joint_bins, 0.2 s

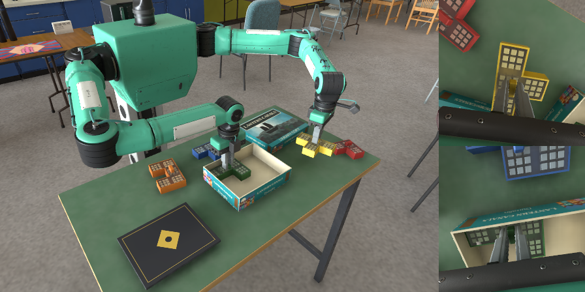R joints 83 18 -90 102 -98 89 86, 515 11 44, 0 0 -100, 2 100 0, 11. L joints 90 48 -91 89 90 -89 55, 650 306 94, 0 0 -100, 24 -97 0, 11. Torso joints 593. Base. Camera 1099 -500 681, -63 51 -59, 63 78 0

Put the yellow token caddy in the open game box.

128 128 126 127 128 126 128 0 132 128 130 128 130 124 128 0 131 128 128 128
